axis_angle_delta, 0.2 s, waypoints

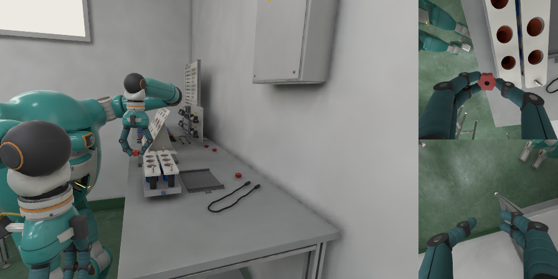R 628 -362 78, -1 3 -100, -47 88 3, 40, tips 0 -29 146, 12 28 147, -12 28 147. L 391 60 170, -3 -1 -100, 89 46 -3, 22, tips 0 19 144, 12 -20 146, -12 -18 146. Base. Camera 943 -524 390, -40 89 -22, 91 42 2

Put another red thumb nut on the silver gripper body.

right gripper: 4.0; thumb: 0.0 0.0 0.0; index: 0.0 0.0 0.0; middle: 0.0 0.0 0.0
left position: 0.0 0.0 0.0; gripper: 0.7; thumb: 0.0 -1.5 -0.6; index: 0.0 1.3 -0.4; middle: 0.0 1.0 -0.4
base: 0.1 0.0 0.9
